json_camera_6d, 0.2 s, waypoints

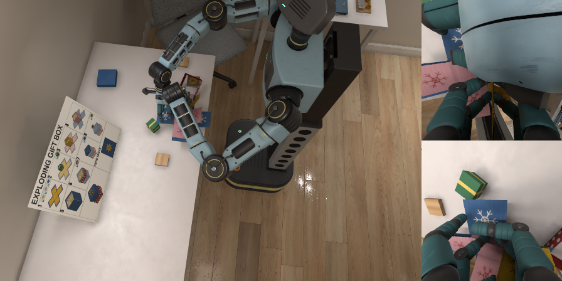R -188 -130 1382, 2 58 81, 11 -81 58, 15, tips 19 -49 131, 19 -18 103, -19 12 131, -19 -10 131. L -116 -156 1336, 7 4 100, 11 -99 4, 0, tips 18 6 129, 19 -6 130, -19 -5 131, -19 6 129. Base. Camera 2118, 2 -37 -93
{"right": {"position": [-0.188, -0.130, 1.382], "rotation": [-0.993, -0.080, 0.086, 0.115, -0.809, 0.577], "gripper": 0.015, "thumb": [0.019, -0.049, 0.131], "index": [0.019, -0.018, 0.103], "middle": [-0.019, 0.012, 0.131], "ring": [-0.019, -0.010, 0.131]}, "left": {"position": [-0.116, -0.156, 1.336], "rotation": [-0.992, -0.104, 0.076, 0.107, -0.994, 0.036], "gripper": 0.000, "thumb": [0.018, 0.006, 0.129], "index": [0.019, -0.006, 0.130], "middle": [-0.019, -0.005, 0.131], "ring": [-0.019, 0.006, 0.129]}, "base": [0.000, 0.000, 0.000]}

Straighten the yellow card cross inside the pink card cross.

{"right": {"position": [-0.189, -0.128, 1.388], "rotation": [-0.993, -0.082, 0.082, 0.114, -0.808, 0.578], "gripper": 0.015, "thumb": [0.019, -0.049, 0.131], "index": [0.019, -0.018, 0.102], "middle": [-0.019, 0.014, 0.134], "ring": [-0.019, -0.009, 0.131]}, "left": {"position": [-0.116, -0.156, 1.335], "rotation": [-0.992, -0.105, 0.070, 0.107, -0.994, 0.030], "gripper": 0.000, "thumb": [0.018, -0.013, 0.118], "index": [0.020, 0.020, 0.113], "middle": [-0.018, 0.031, 0.102], "ring": [-0.018, -0.029, 0.099]}, "base": [0.000, 0.000, 0.000]}
